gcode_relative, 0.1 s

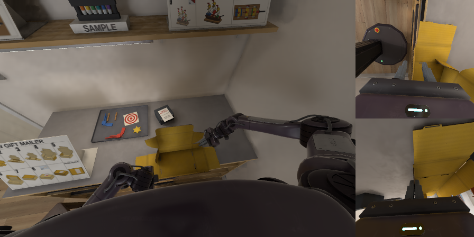R 415 -208 854, -4 61 -79, -100 0 6, 2. L 244 106 901, 15 0 -99, 99 -1 15, 40. Base. Head -9 54. Camera 126 -13 1588, 57 -9 -81, -15 -99 0

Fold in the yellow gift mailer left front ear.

T1 G91 G1 X0.0 Y0.0 Z0.0 A0.0 B0.0 C0.0 S0.1
T2 G91 G1 X0.7 Y-0.7 Z-1.1
